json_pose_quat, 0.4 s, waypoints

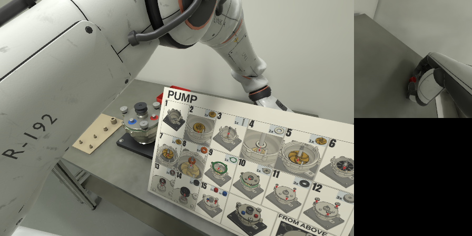R 576 -456 860, -15 2 -99, -46 -89 5, 6, tips 25 46 154, 26 84 157, 9 62 104, -14 57 93, -30 56 84. Camera 136 -216 1321, 76 17 -63, 18 -98 -5
{"arm": {"position": [0.576, -0.456, 0.860], "rotation": [0.008, 0.968, -0.238, -0.075], "gripper": 0.006, "thumb": [0.025, 0.046, 0.154], "index": [0.026, 0.084, 0.157], "middle": [0.009, 0.062, 0.104], "ring": [-0.014, 0.057, 0.093], "little": [-0.030, 0.056, 0.084]}}

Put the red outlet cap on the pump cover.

{"arm": {"position": [0.575, -0.456, 0.875], "gripper": 0.000, "thumb": [0.025, 0.052, 0.152], "index": [0.027, 0.079, 0.154], "middle": [0.009, 0.061, 0.095], "ring": [-0.014, 0.058, 0.085], "little": [-0.029, 0.057, 0.077]}}
